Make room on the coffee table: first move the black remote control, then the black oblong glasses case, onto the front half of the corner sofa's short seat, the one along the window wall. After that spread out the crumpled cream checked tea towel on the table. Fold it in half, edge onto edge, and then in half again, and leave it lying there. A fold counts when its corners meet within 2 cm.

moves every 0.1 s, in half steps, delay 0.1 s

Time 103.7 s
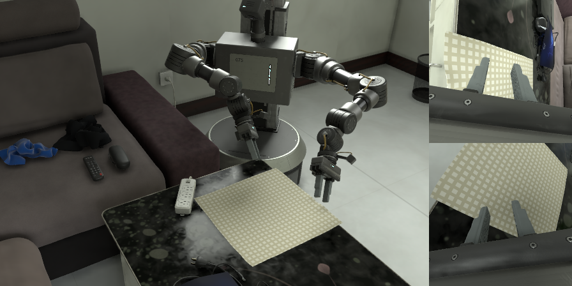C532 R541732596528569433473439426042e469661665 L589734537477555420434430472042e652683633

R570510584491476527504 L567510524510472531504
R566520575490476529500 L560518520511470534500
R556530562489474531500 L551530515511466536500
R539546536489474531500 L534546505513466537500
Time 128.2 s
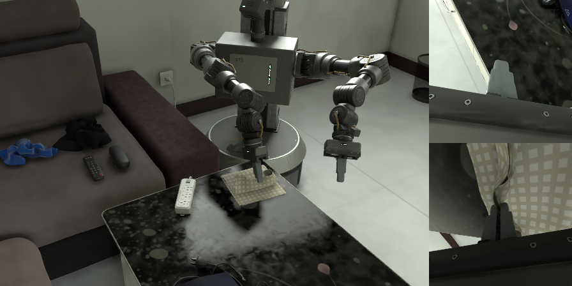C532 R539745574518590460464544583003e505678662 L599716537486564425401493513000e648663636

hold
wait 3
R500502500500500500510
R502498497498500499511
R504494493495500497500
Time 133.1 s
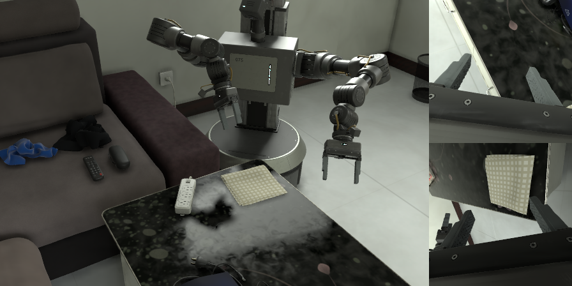C532 R516706609524577441456563564089e448642682 L599716536486564425401493513091e648663636

hold
hold
hold
hold
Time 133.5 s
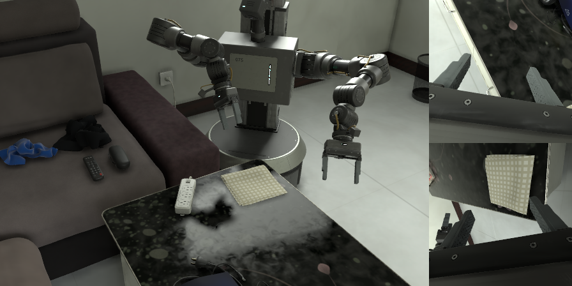C532 R516706609524577441456563564089e448642682 L599716536486564425401493513091e648663636

hold
hold
hold
hold
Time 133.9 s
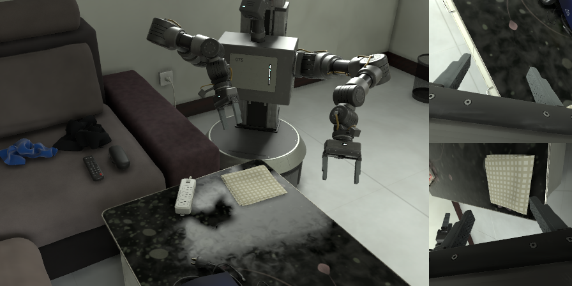C532 R516706609524577441456563564089e448642682 L599716536486564425401493513091e648663636

done
